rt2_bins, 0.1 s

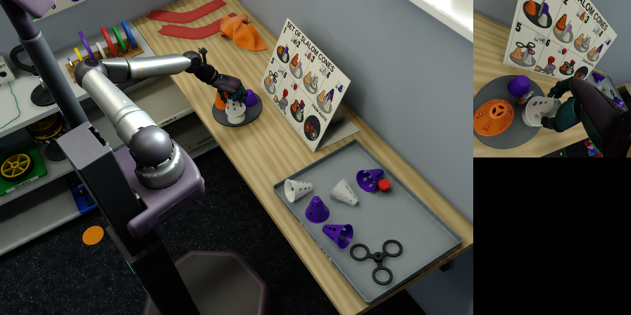R 484 258 106, 0 0 -100, 78 -62 0, 42, tips 15 15 125, 24 73 125, 6 72 126, -10 41 61, -22 40 55. Base. Camera -191 -992 1434, 29 58 -76, 79 -60 -16

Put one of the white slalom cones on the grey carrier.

0 128 128 123 128 128 128 183 128 128 128 128 128 128 128 128 128 128 128 128 128 128 128 128 128 128
